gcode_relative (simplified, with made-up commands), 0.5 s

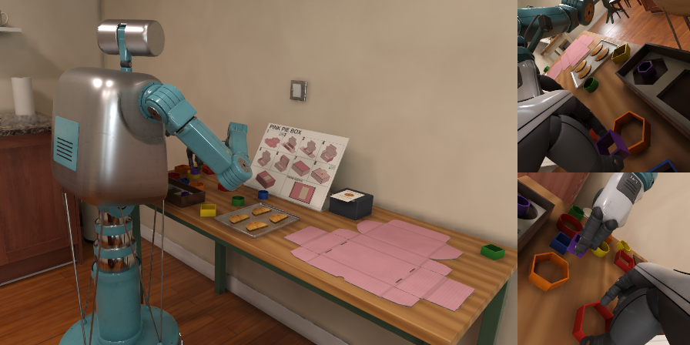R 453 -74 80, 0 0 -100, 38 92 0, 31, tips 15 15 124, 15 78 125, 6 44 74. L 400 47 81, 0 1 -100, 2 100 1, 15, tips 15 -25 124, 15 -65 125, 7 -45 63. Base. Camera -640 -1313 562, 70 66 -28, 70 -72 4

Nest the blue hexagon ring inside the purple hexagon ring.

T1 G91 G1 X80.2 Y82.1 Z-4.4 A-0.2 B0.1 C-14.1 S31.3
T2 G91 G1 X-107.3 Y-12.3 Z-2.0 A0.2 B-0.3 C0.9 S0.0
